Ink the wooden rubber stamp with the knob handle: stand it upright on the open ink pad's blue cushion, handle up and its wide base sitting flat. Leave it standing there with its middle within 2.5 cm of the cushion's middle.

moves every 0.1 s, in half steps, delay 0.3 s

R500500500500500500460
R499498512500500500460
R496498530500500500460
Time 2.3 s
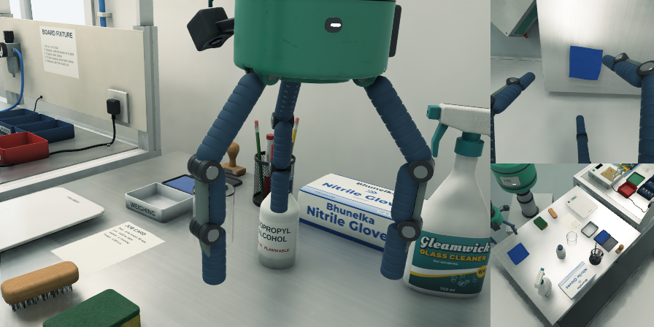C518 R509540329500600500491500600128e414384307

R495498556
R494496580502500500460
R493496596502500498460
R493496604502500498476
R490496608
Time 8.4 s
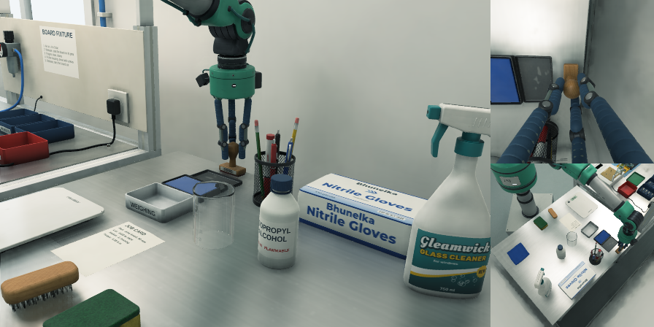C518 R496578509504600506492494599029e423472403

hold
R500482500
R498462498
R491438489
R481432477
R468442458
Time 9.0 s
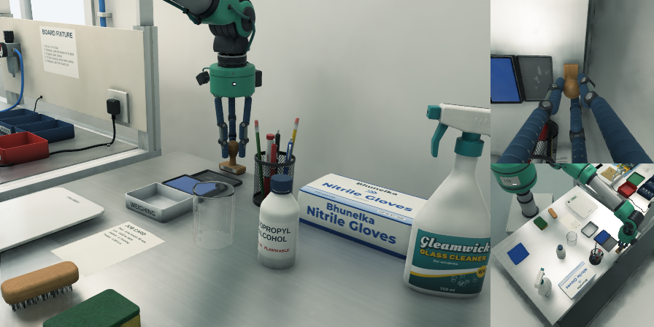C518 R495575509504600506492494599029e423469403

R459462442
R450480429498502500500
R446488425
R446502425
R450514429
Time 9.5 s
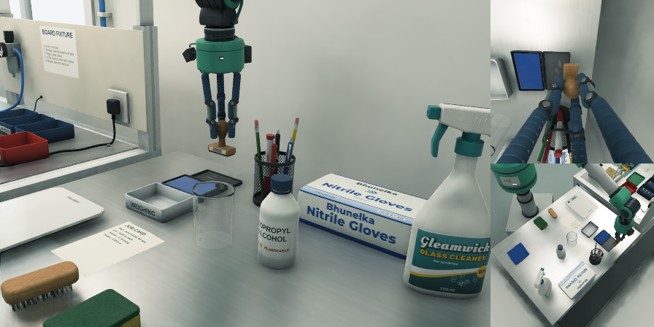C518 R486562497505600507492494599029e416441394

R459526444498502502500
R472536462
R485538479
R495530490
R498516498
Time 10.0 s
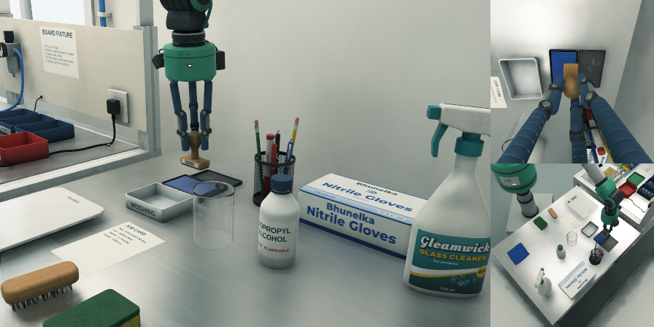C518 R475567480505600506493494600029e410427386

R500508500
hold
hold
hold
hold
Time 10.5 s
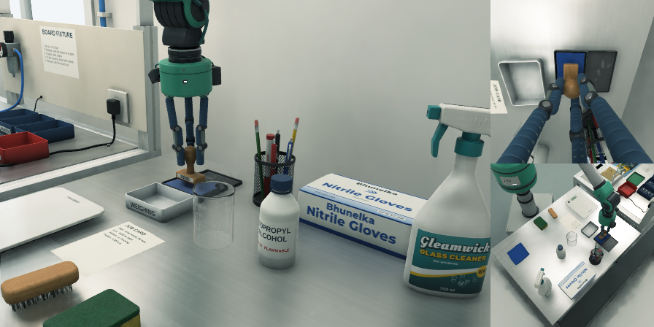C518 R474572479504600506493495600029e411428386

hold
R500496500
Re511476515
Re511478515
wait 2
R500500500
R500504500
R500508500
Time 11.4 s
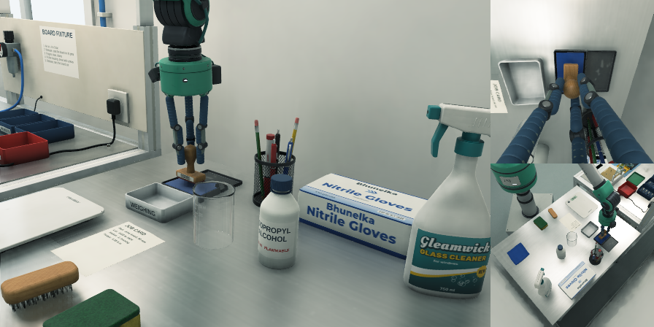C518 R474572479504600506493494600029e411428386

R500510500
R500510500
R500508498
R500508498
R500508500
R500508500
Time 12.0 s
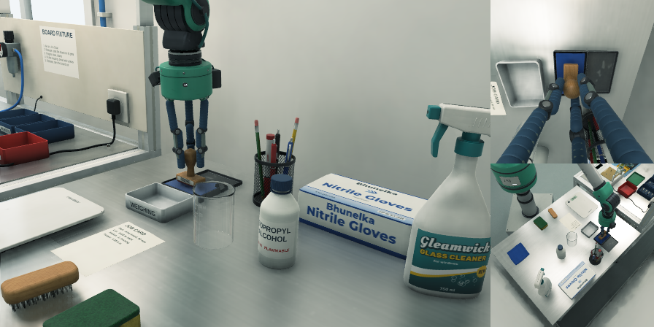C518 R474574479504600506493495600029e411430387

R500500500
hold
hold
hold
hold
hold
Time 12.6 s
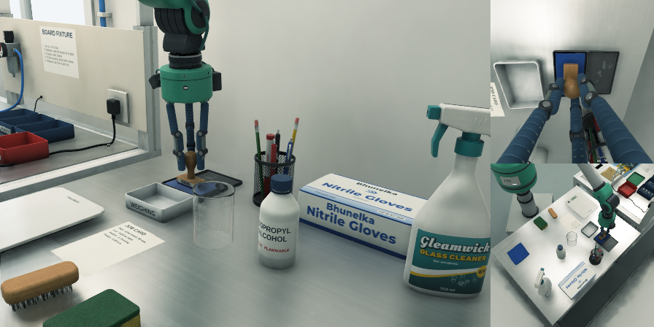C518 R474575479504600506493494600029e411430387

R500500500500500500535
hold
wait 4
R498492498500500500540
R498474498500500500540
R498450498500500500540
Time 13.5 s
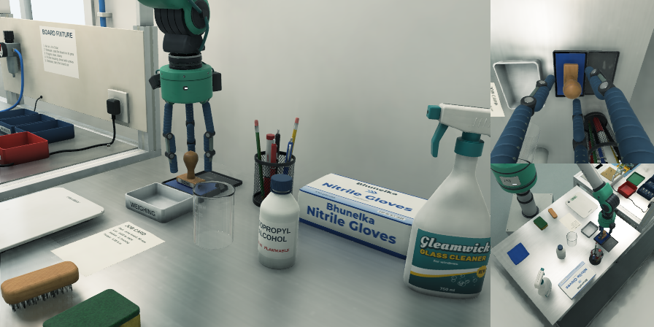C518 R474575479504600506493494600064e411430387

R498426496500500500528
R496414494
R496406494
R496414496
R496434496
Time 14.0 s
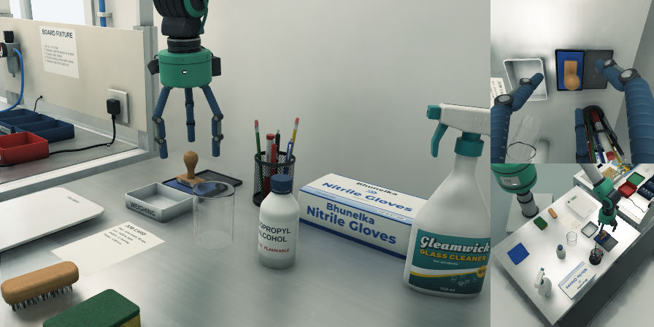C518 R473563479504600506493494600105e408421383

R498458496
R500482498
R500494500
hold
hold
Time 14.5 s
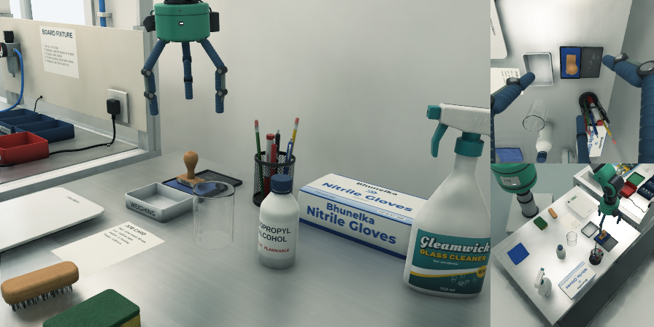C518 R473545477504600506493494600128e406413379

hold
hold
hold
hold
hold
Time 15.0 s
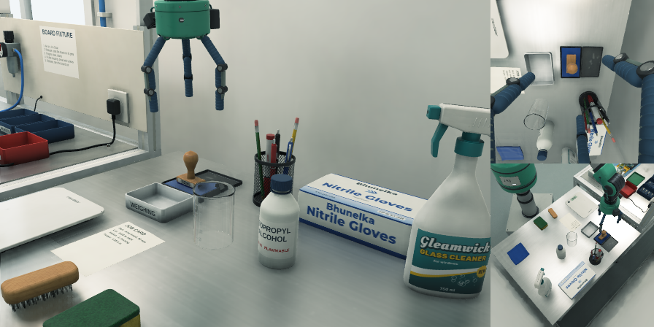C518 R473545478504600506493494600128e406413379

hold
hold
hold
hold
hold
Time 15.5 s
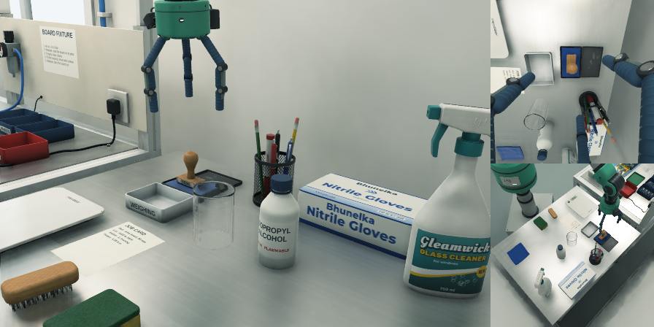C518 R473545477504600506493494600128e406413379

done
